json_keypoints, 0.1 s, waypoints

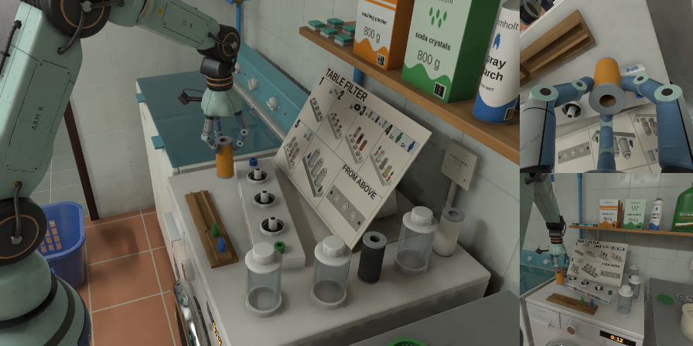R 418 229 133, 1 0 -100, 86 50 1, 37, tips 0 -25 146, 24 14 146, -22 13 146. Base. Camera 169 -694 659, 29 79 -54, 94 -35 0
{"arm": {"points": [416.9, 229.0, 253.5, 393.1, 215.0, 133.3, 442.1, 243.6, 133.6], "thumb": [0.0, -25.3, 146.2], "index": [23.8, 14.3, 145.9], "middle": [-22.4, 13.2, 145.9]}, "base": [0.0, 0.0, 0.000]}

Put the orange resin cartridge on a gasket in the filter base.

{"arm": {"points": [435.8, 122.8, 284.0, 418.3, 112.3, 164.0, 454.3, 133.3, 164.1], "thumb": [0.0, -9.7, 140.0], "index": [3.9, 2.8, 136.5], "middle": [-3.0, 2.0, 136.6]}, "base": [-0.6, 0.1, 0.001]}
